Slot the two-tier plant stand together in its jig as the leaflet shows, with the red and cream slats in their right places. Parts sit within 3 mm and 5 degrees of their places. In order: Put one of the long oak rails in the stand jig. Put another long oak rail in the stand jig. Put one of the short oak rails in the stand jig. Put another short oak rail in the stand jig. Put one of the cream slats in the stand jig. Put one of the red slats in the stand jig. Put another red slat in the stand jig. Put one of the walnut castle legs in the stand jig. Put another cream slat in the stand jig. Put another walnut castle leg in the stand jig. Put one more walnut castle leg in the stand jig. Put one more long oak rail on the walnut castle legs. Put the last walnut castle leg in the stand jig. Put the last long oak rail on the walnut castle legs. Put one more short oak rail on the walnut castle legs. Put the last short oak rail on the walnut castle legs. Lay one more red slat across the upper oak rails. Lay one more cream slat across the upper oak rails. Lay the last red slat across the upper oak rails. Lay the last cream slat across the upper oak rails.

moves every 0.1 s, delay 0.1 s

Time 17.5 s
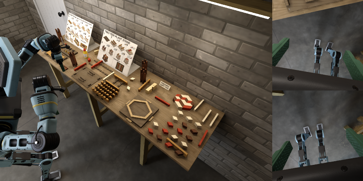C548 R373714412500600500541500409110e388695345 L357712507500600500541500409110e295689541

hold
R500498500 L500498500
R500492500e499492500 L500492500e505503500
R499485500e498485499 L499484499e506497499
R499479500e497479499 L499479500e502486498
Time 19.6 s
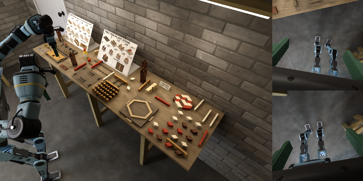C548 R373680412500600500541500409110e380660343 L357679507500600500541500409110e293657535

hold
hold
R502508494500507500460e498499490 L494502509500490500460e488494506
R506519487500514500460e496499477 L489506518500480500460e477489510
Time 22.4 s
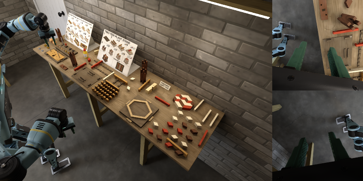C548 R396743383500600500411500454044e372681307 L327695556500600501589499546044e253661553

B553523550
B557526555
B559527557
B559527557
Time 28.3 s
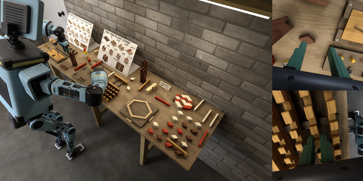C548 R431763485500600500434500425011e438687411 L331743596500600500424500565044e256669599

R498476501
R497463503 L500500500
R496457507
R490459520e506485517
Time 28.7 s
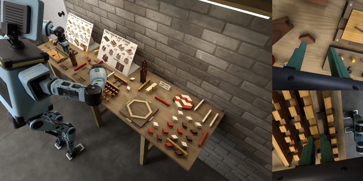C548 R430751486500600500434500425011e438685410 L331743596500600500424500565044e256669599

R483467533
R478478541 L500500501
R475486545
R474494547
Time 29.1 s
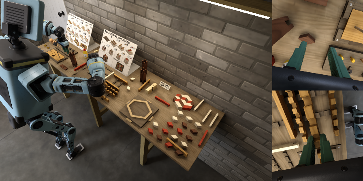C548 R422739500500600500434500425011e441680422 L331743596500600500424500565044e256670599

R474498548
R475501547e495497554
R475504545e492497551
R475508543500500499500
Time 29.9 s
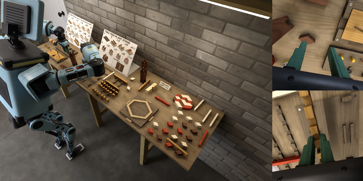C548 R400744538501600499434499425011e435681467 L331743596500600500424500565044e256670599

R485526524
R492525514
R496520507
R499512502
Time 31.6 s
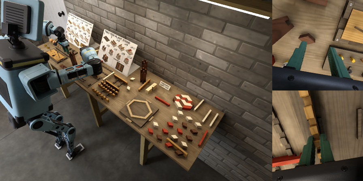C548 R394759547501600499434500425011e427690480 L331743596500600500424500565044e256670599

R500512499
R500509499
hold
hold
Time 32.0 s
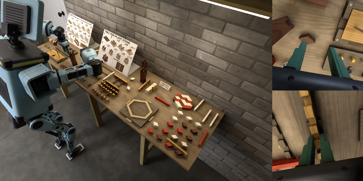C548 R394762547501600500434500425012e427692480 L331743596500600500424500565044e256670599

hold
R500503500
R500499500
R500498500
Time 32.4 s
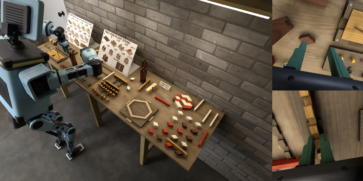C548 R394762547500600499434500425011e427692480 L331743596500600500424500565044e256670599

hold
R500503500
R500507500
R500507500
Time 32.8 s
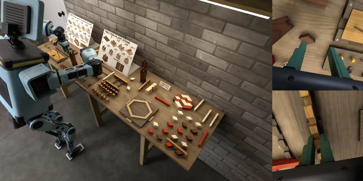C548 R394762547501600499434500425011e427692480 L331743596500600500424500565044e256670599

hold
hold
hold
R499502500
R499498500
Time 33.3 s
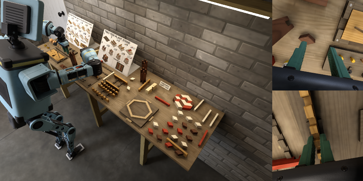C548 R394762547501600499434500425011e427692480 L331743596500600500424500565044e256670599

R499497500
hold
R500504499
R500509498
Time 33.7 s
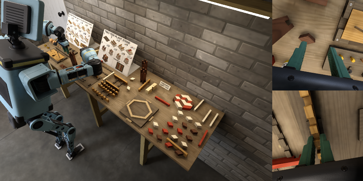C548 R394761547501600499434500425011e427691480 L331743596500600500424500565044e256670599

R500508498
hold
R500508498
hold
R500507498
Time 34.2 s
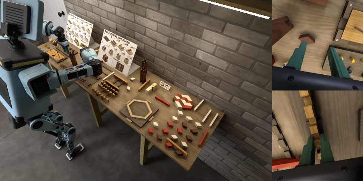C548 R394762547501600500434500425011e427692480 L331743596500600500424500565044e256670599

R500503499e500497501
R499499500
R500498500
hold
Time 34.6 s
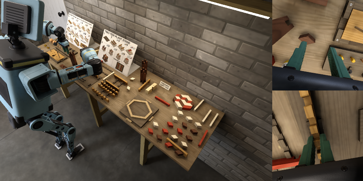C548 R394762547501600499434500425011e427691480 L331743596500600500424500565044e256670599

R501502499
R501506499
R501509499
R500510499
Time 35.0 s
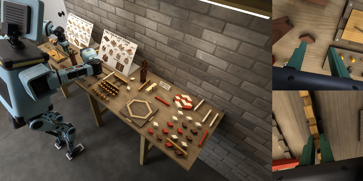C548 R394762547501600499434500425012e427691480 L331743596500600500424500565044e256670599

hold
R500508499
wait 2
R500505500500500500514
R501502501500500500510
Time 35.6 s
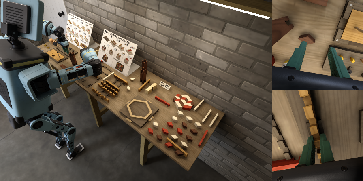C548 R394763547501600499434500425011e427691480 L331743596500600500424500565044e256670599

hold
R500495501
R499487499
R501476497
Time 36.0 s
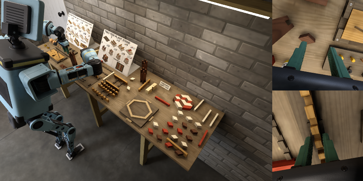C548 R394763547501600499434500425021e427691480 L331743596500600500424500565044e256670599

R509472487
R518474476
R526480467
R529486461
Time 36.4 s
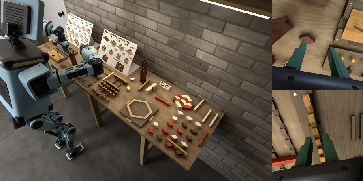C548 R398752542501600500434501425021e431686474 L331743596500600500424500565044e256670599

R528491455
R527492452
R524493451e511493447
R522493451e507493447
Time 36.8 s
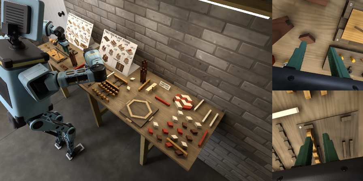C548 R410747523501600500434501425021e439683453 L331743596500600500424500565044e256670599

R521492452e504495446
R520493451e500498445
R517494450e496498444
R514494450
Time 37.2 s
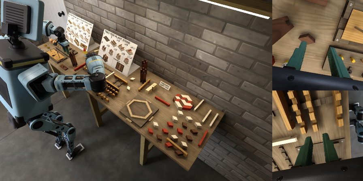C548 R419744502501600500434500425021e441681429 L331743596500600500424500565044e256670599

R510497455500501501500
R508498463
R506505472
R504510481
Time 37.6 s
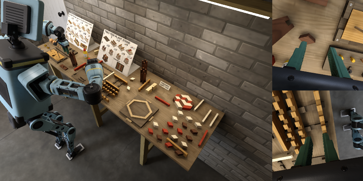C548 R424742483500600501434501425021e437681407 L331743596500600500424500565044e256670599

R502508490
hold
R500501500
hold
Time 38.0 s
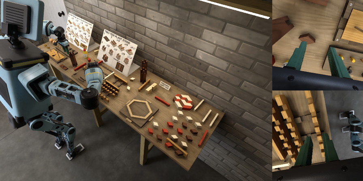C548 R425745478500600500434500425021e435682401 L331743596500600500424500565044e256670599

hold
hold
R500510500
R500520500500499500500
R499526501
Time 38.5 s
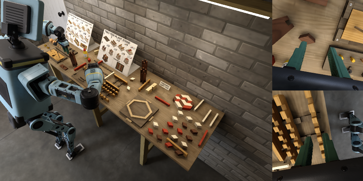C548 R425748478500600500434500425021e435682402 L331743596500600500424500565044e256670599

R498527501
R498526501
R499523501
R500518501
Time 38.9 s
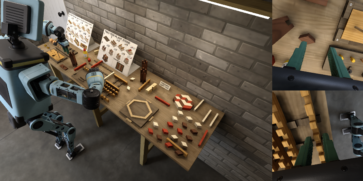C548 R425759478500600500434500425021e436686404 L331743596500600500424500565044e256670599

R501513500
R501506500
R500502500
hold
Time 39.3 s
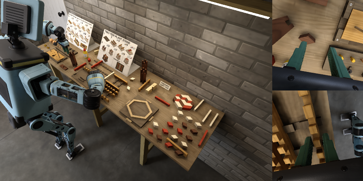C548 R425763479500600500434500425021e436687405 L331743596500600500424500565044e256670599

hold
R500500500500500500478
hold
hold
hold
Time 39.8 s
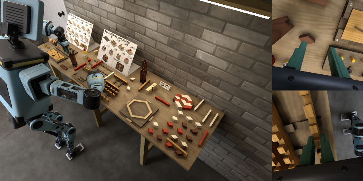C548 R425763479500600500434500425012e436687405 L331743596500600500424500565044e256670599

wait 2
R500488500
R499475500
R493464504e501487500
R485460511
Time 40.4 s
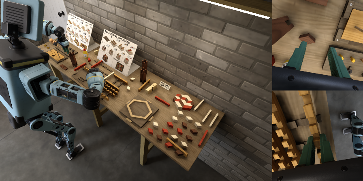C548 R424756479500600500434500425012e436686404 L331743596500600500424500565044e256670599

R474467520
R464479528499500500500
R459489533
R458493535
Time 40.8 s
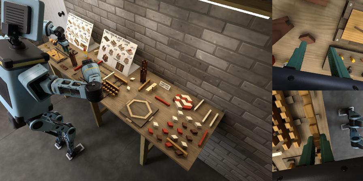C548 R412744488501600500434500425011e439682414 L331743596500600500424500565044e256670599

R458497535e504497560
R458501536e500497562
R460504538
R463507540
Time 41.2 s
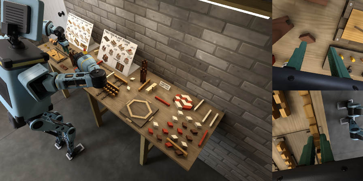C548 R394744503501600499434500425011e441680440 L331743596500600500424500565044e256669599

R466508542500500500500
R469511540
R475516535e482508543
R482520529
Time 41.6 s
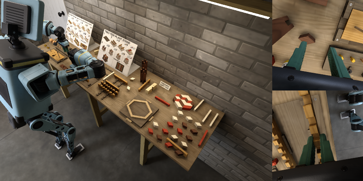C548 R380748521501600498434499425011e435684466 L331743596500600500424500565044e256670599

R491522519
R497521509
R500512503
R500504500
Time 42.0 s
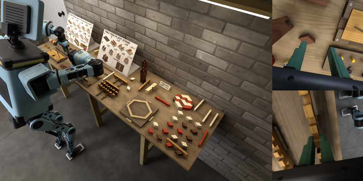C548 R376757528501600499434499425011e430688475 L331743596500600500424500565044e256670599

hold
hold
R501505500
R502509500
